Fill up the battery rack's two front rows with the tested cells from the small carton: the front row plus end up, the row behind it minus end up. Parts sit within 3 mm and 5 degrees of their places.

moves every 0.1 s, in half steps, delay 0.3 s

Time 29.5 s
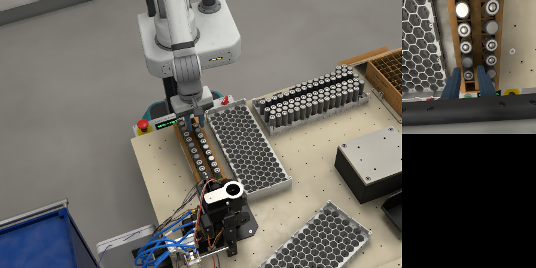C549 R471770489500600500406500467026e461647555

hold
hold
hold
hold
R500498500500500500494
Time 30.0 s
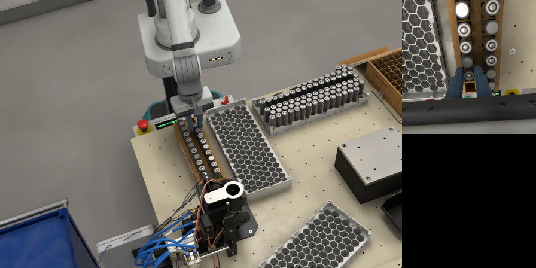C549 R471770489500600500406500467017e461647555

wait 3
R500492500
R500484500
R501468502
R501452502
R500436500
R500428500
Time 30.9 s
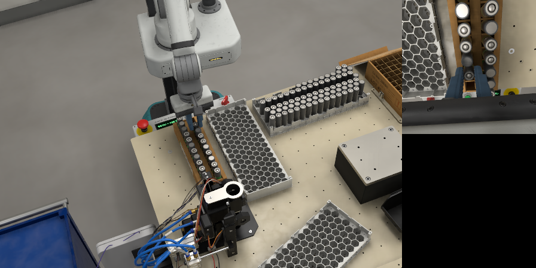C549 R471767489500600500406500467017e460645558

R507432502
R517442507
R535458515
R555472525
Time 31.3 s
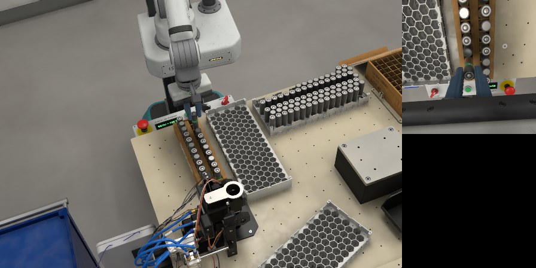C549 R471754489500600500406500467017e459642566

R573486534
R585494538
R590498540
R593498542
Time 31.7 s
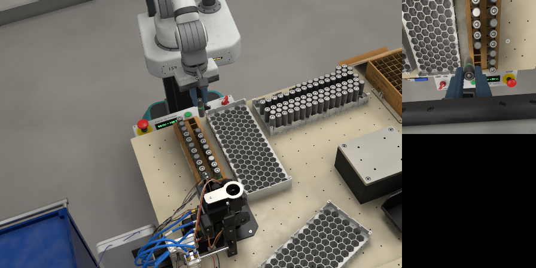C549 R480745493499600500406499467017e462640572

R594498543
R592498546
R592500546
R594502543
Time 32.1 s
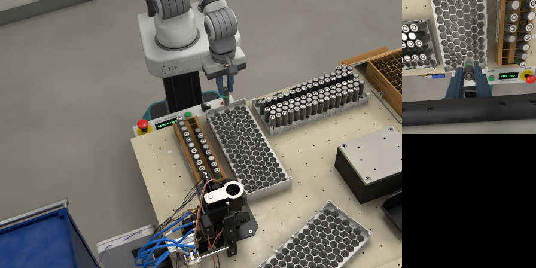C549 R497745501499600500406499467017e466639574

R594504543
R592502544
R591500542
R592500540
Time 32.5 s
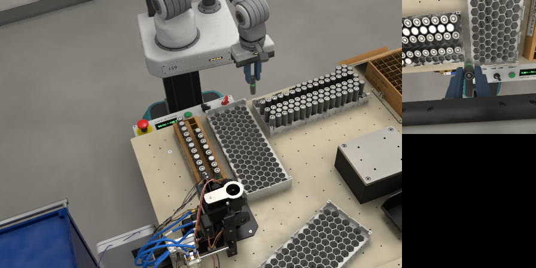C549 R520745512499600500406499467017e474640577

R592502538
R591500536
R592500540
R595500541
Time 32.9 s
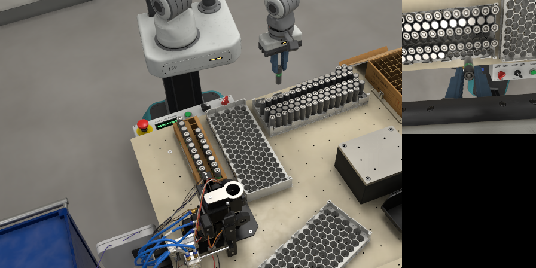C549 R539745521499600500406499467017e482642577

R596498543
R590498540
R578504536
R566514532
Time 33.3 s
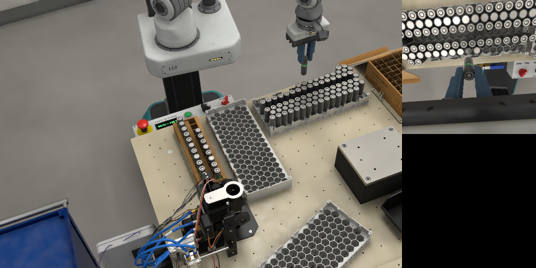C549 R559746529499600500406499467017e493646577

R548530523
R533542516
R517552507
R504556501
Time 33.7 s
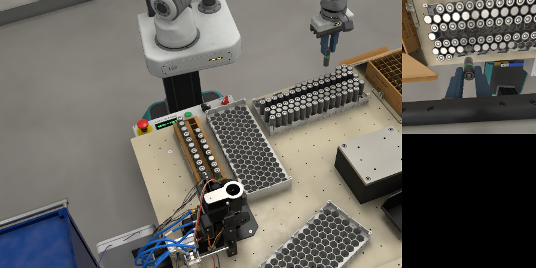C549 R575748537499600500406499467017e503651578

R501550497
R501538496
R501524497
R500514500
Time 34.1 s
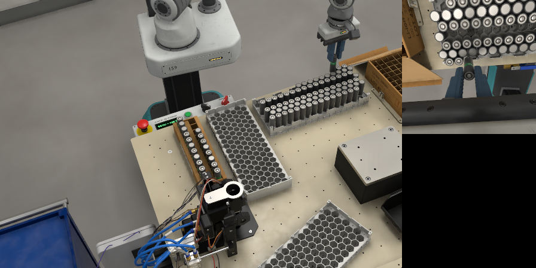C549 R579759538499600500406500467017e508655576

hold
hold
hold
R499500498
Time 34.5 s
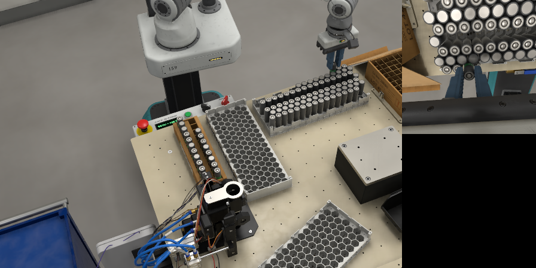C549 R579764538500600500406500467017e509656575

hold
R501504497
R502506499
R500508500
R498508501
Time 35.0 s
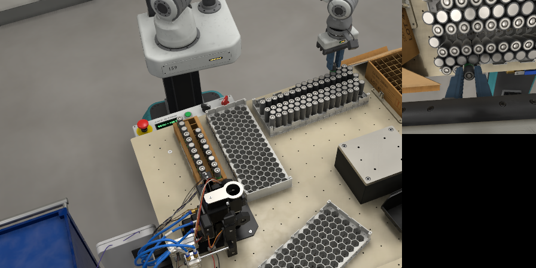C549 R579764538500600500406500467017e510657574

R497508499
R499508498
hold
hold
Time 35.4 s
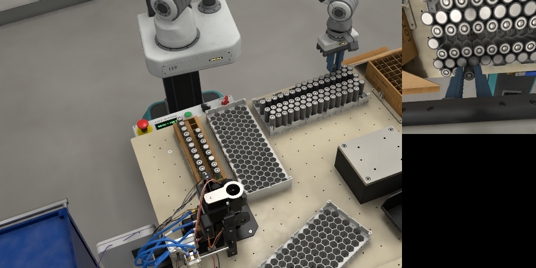C549 R579766538500600500406500467017e510657574

hold
R500500500498500501515
R500500500498500501509
hold
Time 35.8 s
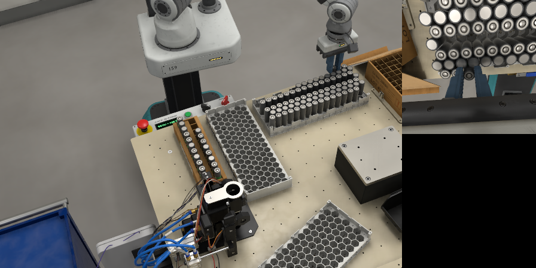C549 R579767537500600501406500467017e510658574

hold
hold
hold
hold
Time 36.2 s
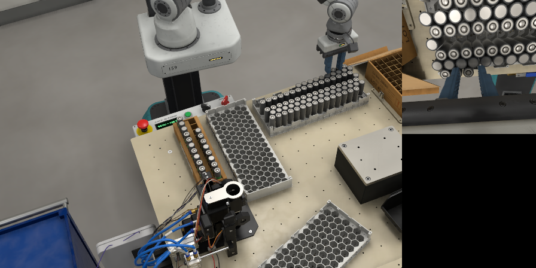C549 R579767537499600500406499467032e511658574

hold
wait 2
R500492500
R500484500
R493470498
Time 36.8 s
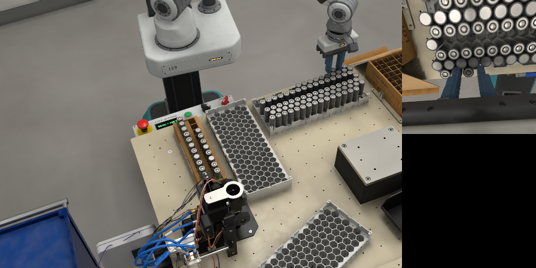C549 R579767537499600500406499467026e511658574

R483462495
R464464489
R445474483
R427486475
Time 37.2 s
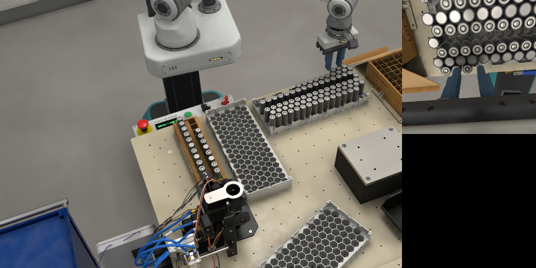C549 R578762537500600500406499467026e509656575

R415496470
R407500469
R401498471
R400498469500500500500
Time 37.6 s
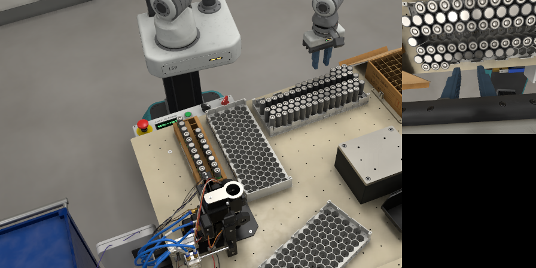C549 R563758532500600500406500467026e498649575

R402500469
R402500469
R402500469
R402498469
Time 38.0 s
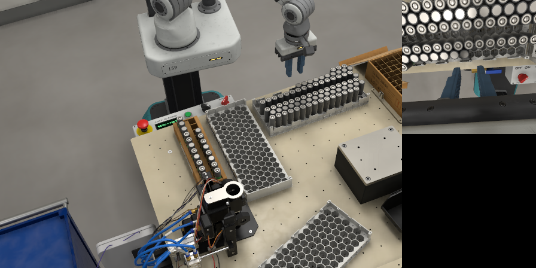C549 R544758526500600500406500467026e489645575

R403498466
R404498468
R403500471
R405500470
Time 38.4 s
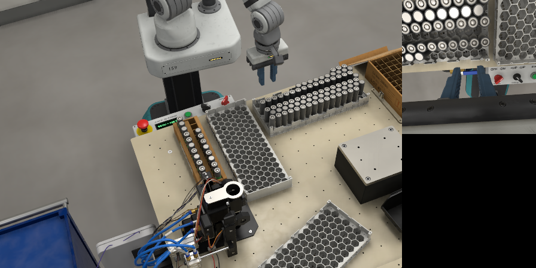C549 R521758518500600500406500467026e476641575

R406500467
R408502467
R406502467
R406502467
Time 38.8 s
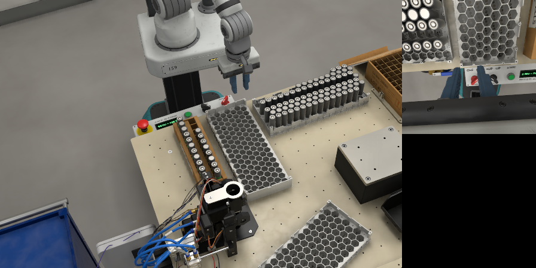C549 R500758511501600500406501467026e468639575

R405500465
R407498465
R410498466
R420506471
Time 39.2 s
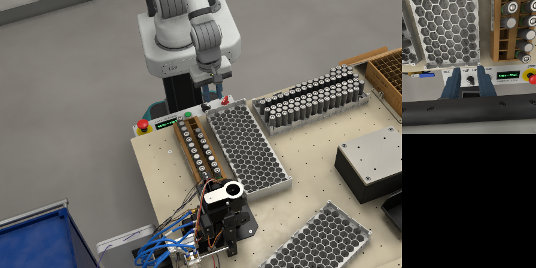C549 R480758504501600500406501467026e461639573

R432516475
R451530481
R470540487
R487542494
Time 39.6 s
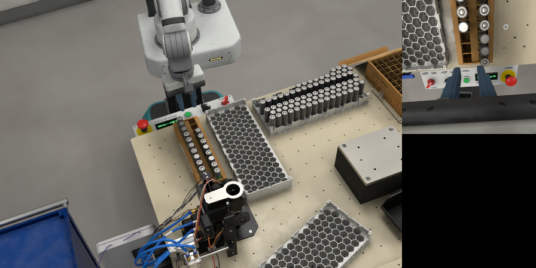C549 R463759498500600500406500467026e456640569

R497536499
R500526500
R500516500
hold
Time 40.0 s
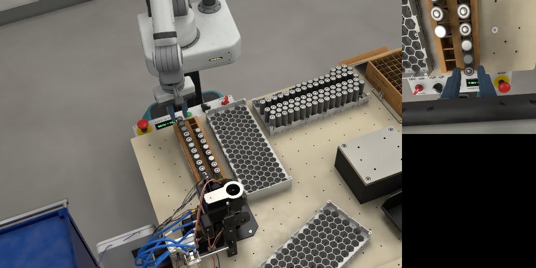C549 R459767496500600500406500467026e455643563

hold
R501500502500500500486
hold
hold
hold
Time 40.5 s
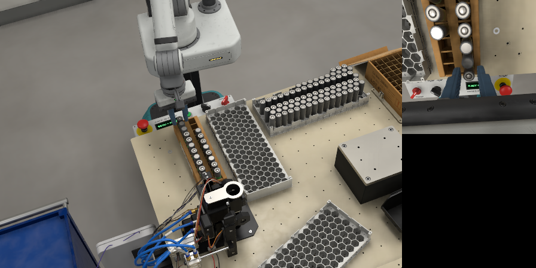C549 R459770497500600500406500467026e455644561

hold
hold
R500498500500500500494
hold
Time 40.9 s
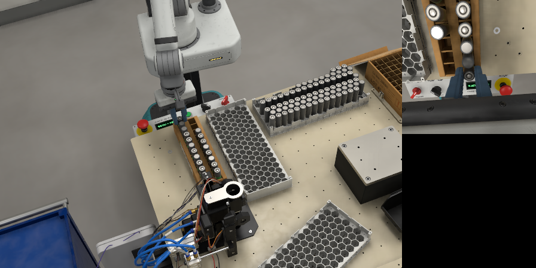C549 R459770497500600500406500467017e456644561

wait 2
R500492500
R498484501
R498468501
R497454499
R497438499
R500428500
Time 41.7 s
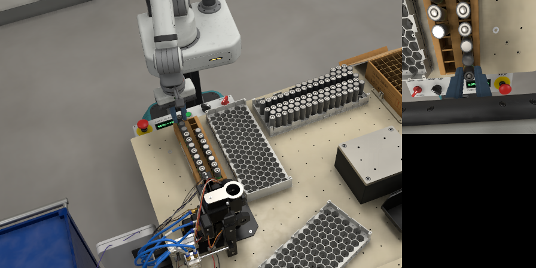C549 R458766497500600500406500467017e455643563

R508428504
R519438506
R539456514
R559472522
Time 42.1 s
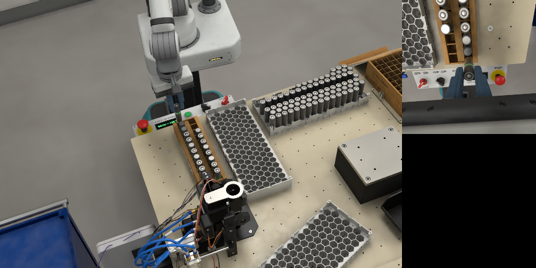C549 R459752497500600500406500467017e455639572

R579486527
R590496528
R593500531
R594498533
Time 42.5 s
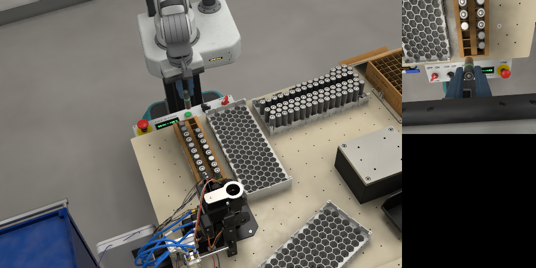C549 R471745501499600500406499467017e458637579

R594498533
R594498533
R594498533
R595498535
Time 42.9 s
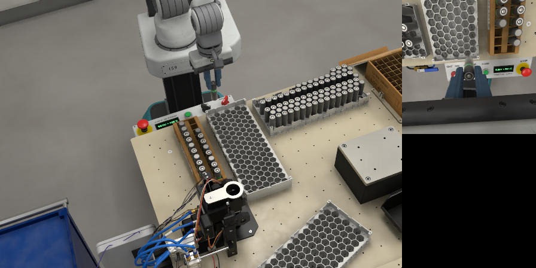C549 R488745507499600500406499467017e461637581

R597500534
R598502531
R600502531
R600500531
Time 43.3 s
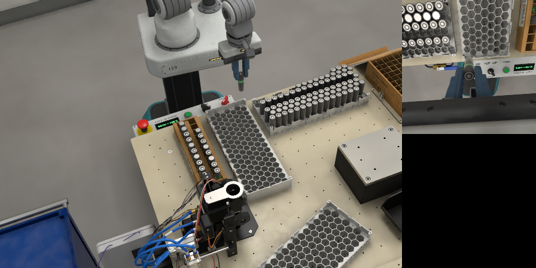C549 R509745514499600500406499467017e466637582

R600502533
R599502533
R598504531
R597502529
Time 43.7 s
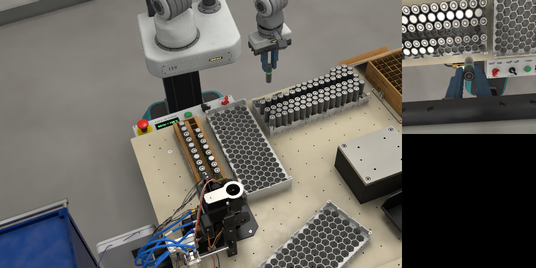C549 R533745522499600500406499467017e477640580

R595500530
R593500531
R586502529
R577506526
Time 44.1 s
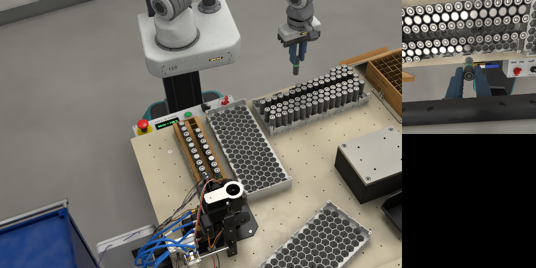C549 R553745529499600500406499467017e488644578

R563516522
R548530517
R526544508
R510550503
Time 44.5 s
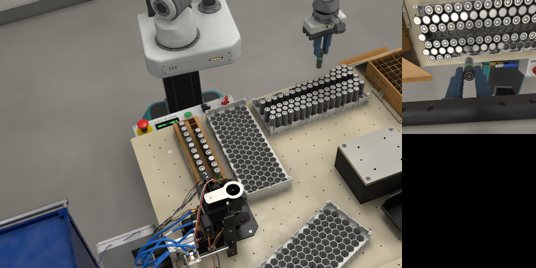C549 R570747535499600500406499467017e498649578

R502546499
R503538497
R501526497
R502516499
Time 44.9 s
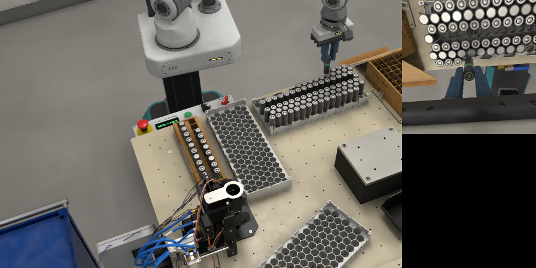C549 R574757536500600500406500467017e504652576

hold
hold
hold
R501500502
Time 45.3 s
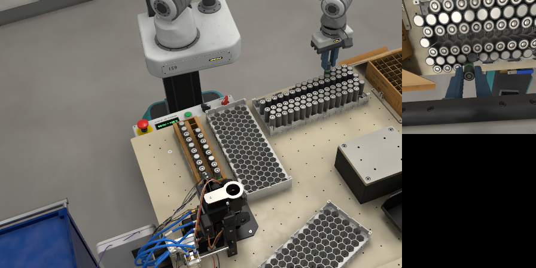C549 R574761536500600500406500467017e505654575

hold
R501504502
R501506502
R501510502
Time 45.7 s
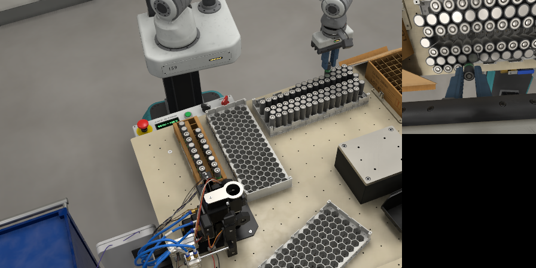C549 R575761536500600500406500467017e506654575

R500512500
R500510500
R500506500
hold
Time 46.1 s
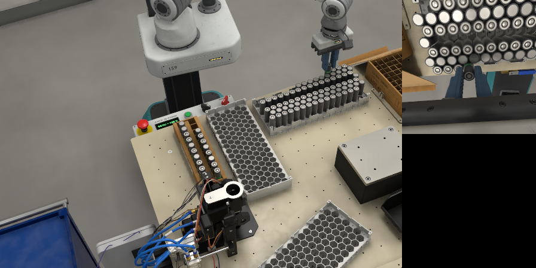C549 R575763536500600500406500467017e507655574

R498500501
R500500500
R500500500
hold
hold
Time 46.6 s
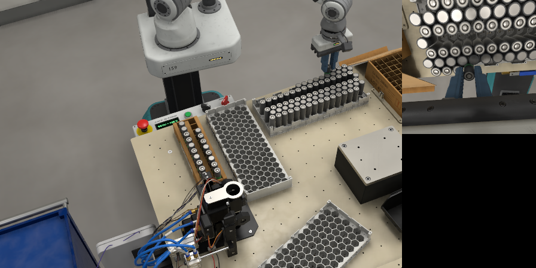C549 R575764536500600500406500467017e507655574

R500500500
R499504498
R499506498
R500506500
R501506502
R500506500
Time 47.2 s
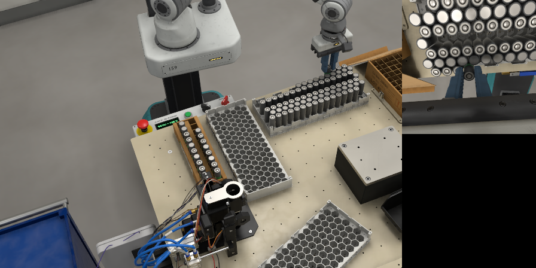C549 R575765536500600500406500467017e507655574

R498506501
hold
hold
hold
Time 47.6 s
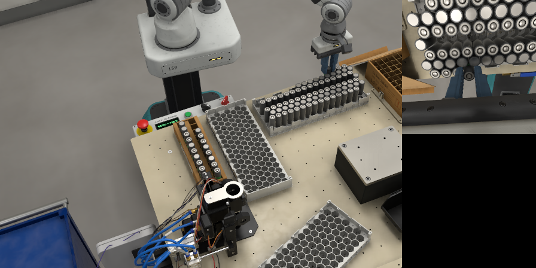C549 R575766536500600500406500467017e508656574

R500500500500500500515
R500500500500500500509
hold
hold
hold
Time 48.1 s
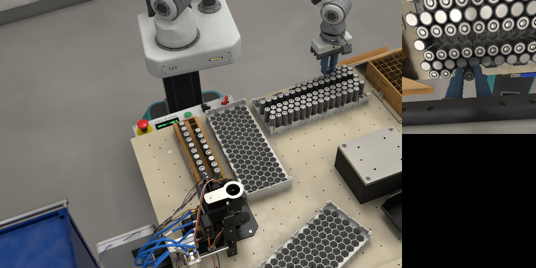C549 R575767536500600500406500467017e508656574

hold
hold
hold
hold
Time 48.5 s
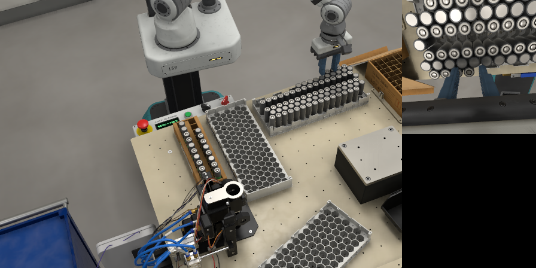C549 R575767536500600500406500467026e508656574

hold
R500492500
R498482501
R495470498
R487462492
R471466483
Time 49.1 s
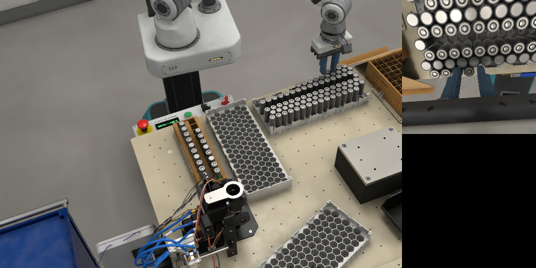C549 R575766536500600500406500467026e508656574

R451476475
R434488462
R420494454
R411498451
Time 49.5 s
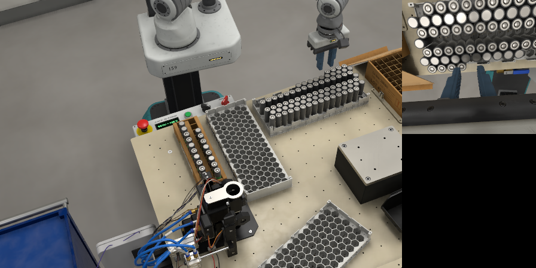C549 R568758533500600500406500467026e501651574

R408498450
R409500451
R411500451
R413498450
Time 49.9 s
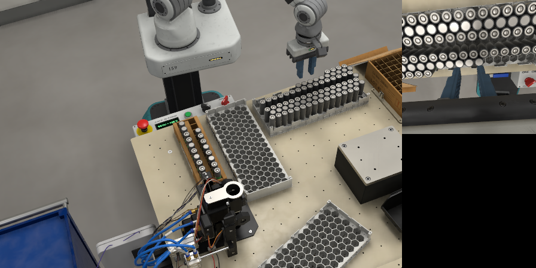C549 R552758523500600500406500467026e494648573

R413498450
R414500449
R414502449
R412500448
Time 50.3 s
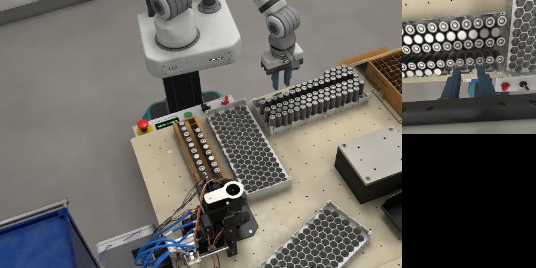C549 R531758511501600500406501467026e482645569

R412498448
R413500450
R413504450
R411502451
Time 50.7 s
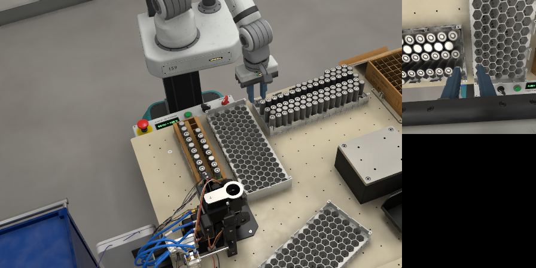C549 R512758500501600500406501467026e475644565

R411500451
R413498452
R416500455
R429506459
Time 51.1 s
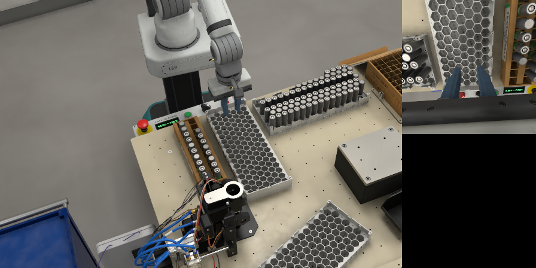C549 R493758489501600500406501467026e468645561

R441514466
R460528476
R476538485
R489540493
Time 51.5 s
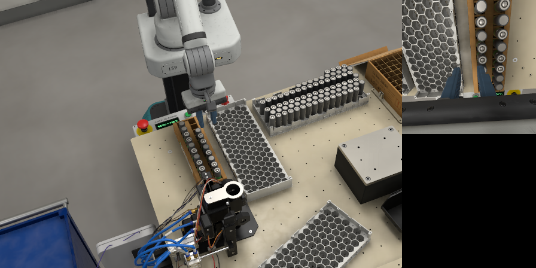C549 R477759480500600500406500467026e463647555

R497536499
R500526500
R500516500
hold
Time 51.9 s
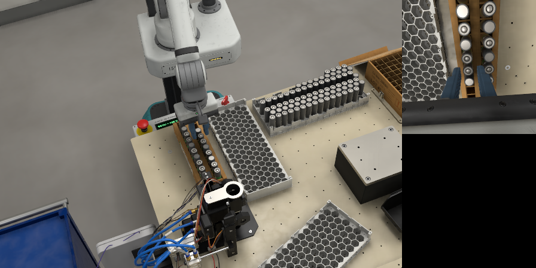C549 R474767478500600500406500467026e462650551

hold
R502500499500500500486
R502500499
hold
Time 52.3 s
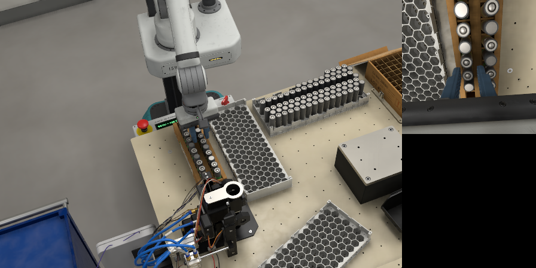C549 R474770478500600500406500467026e463651549

hold
hold
R498498501500500500494
hold
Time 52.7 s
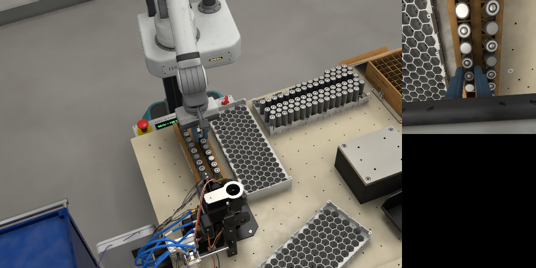C549 R474770478500600500406500467017e463651548

hold
R500500500
R500498500
R500492500
R500482500
R498468501
R498452501
R498434501
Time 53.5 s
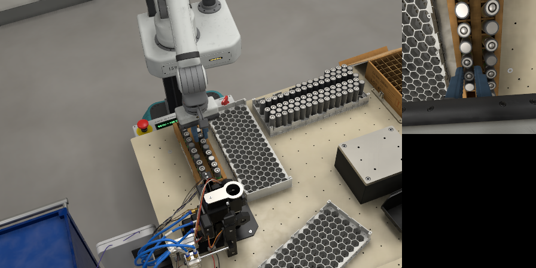C549 R474769478500600500406500467017e462650549

R499424503
R508430506
R520444510
R540460522
